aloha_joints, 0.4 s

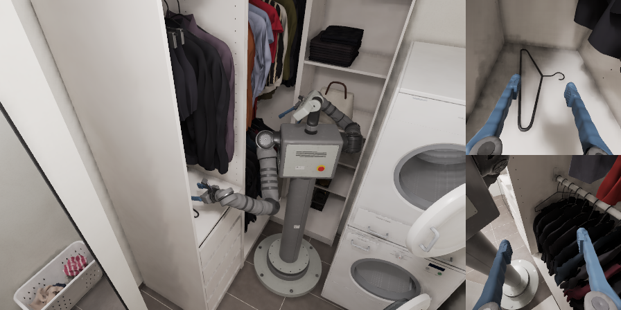R joints 65 23 -50 109 -92 95 -77, 354 79 1142, -47 73 -50, 79 60 13, 124. L joints -47 -8 138 109 -112 104 -71, -243 622 1088, 51 75 -41, 83 -56 1, 85. Camera -1323 350 2230, 77 4 -63, 4 -100 -1
[-0.816, -0.145, 2.409, 1.910, -1.953, 1.819, -1.248, 0.68, 1.130, 0.400, -0.868, 1.907, -1.600, 1.657, -1.349, 1.00]

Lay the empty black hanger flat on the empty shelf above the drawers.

[-0.811, -0.145, 2.417, 1.911, -1.946, 1.815, -1.248, 0.68, 1.130, 0.400, -0.868, 1.907, -1.600, 1.657, -1.349, 1.00]
